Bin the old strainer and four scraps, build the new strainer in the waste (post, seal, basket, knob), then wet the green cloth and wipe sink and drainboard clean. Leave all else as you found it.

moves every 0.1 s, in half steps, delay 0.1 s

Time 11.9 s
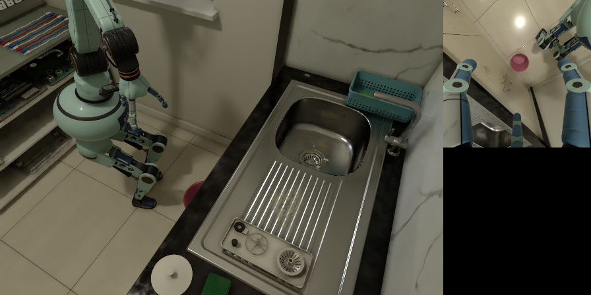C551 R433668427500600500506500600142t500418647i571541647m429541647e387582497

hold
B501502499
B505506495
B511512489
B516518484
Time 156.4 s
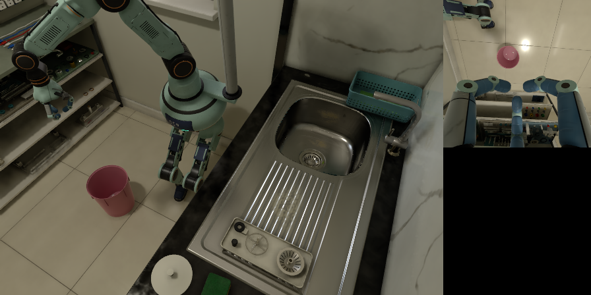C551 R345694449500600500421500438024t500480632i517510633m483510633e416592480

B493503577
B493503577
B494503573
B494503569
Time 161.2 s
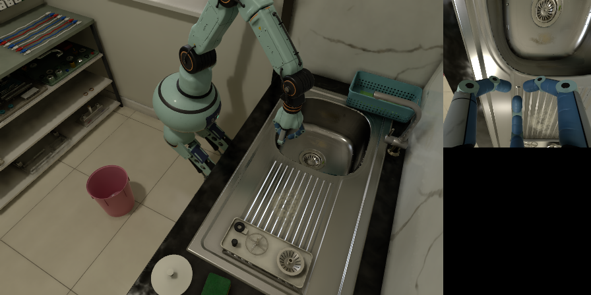C551 R560702429500600500554500416023t500481633i517510633m484510633e510592484

R580520561
R578526555
R575532550500502500500
R574544541
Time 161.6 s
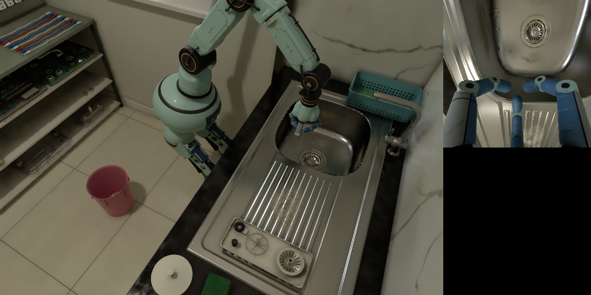C551 R577707442500600500554500416023t500481633i517510633m484510633e518595485

R576554533
R571566524
R563574518500500496500
R555580509
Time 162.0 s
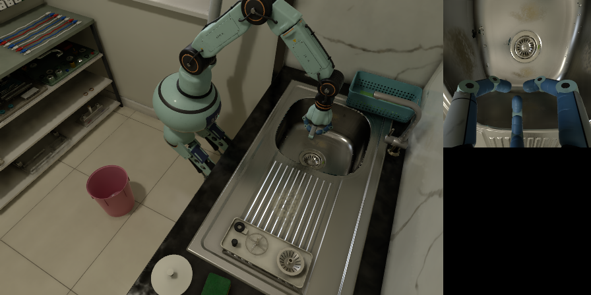C551 R593720449499600500553500415023t500481633i517510633m484510633e531604484

R552584501
R551584495
R551586492500498496500
R550586493
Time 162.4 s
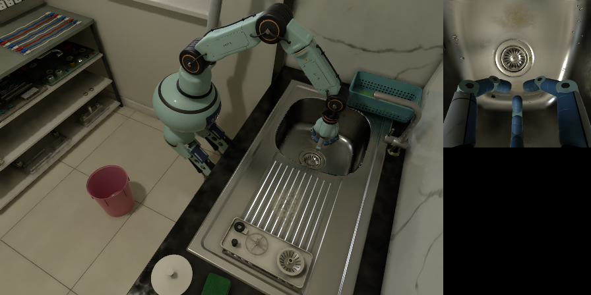C551 R605739449500600500553499415023t500481633i517510633m484510633e543619480

R546584495498500497500
R539568495
R527546495
R514524496
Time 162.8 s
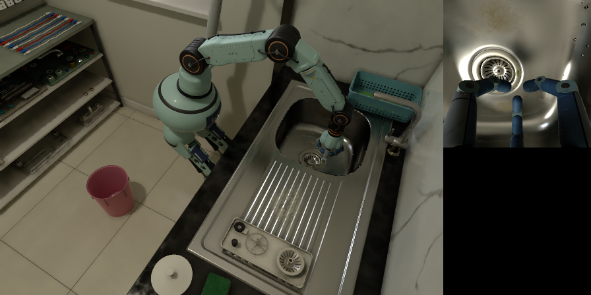C551 R615755449502600499553498415023t500481633i517510633m484510633e552636478

hold
hold
hold
R498508501
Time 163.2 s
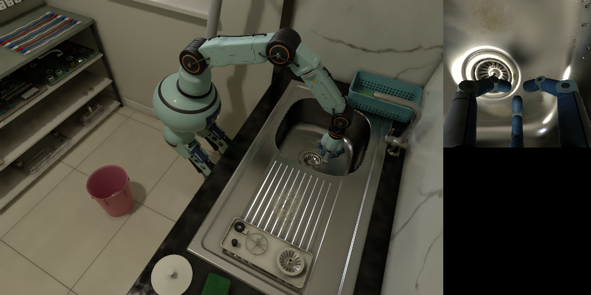C551 R616757448502600499553498415023t500481633i517510633m484510633e553639478

R498518501499500498500
R497530499498500497500
R494534499500500496500
R496532500500500496500
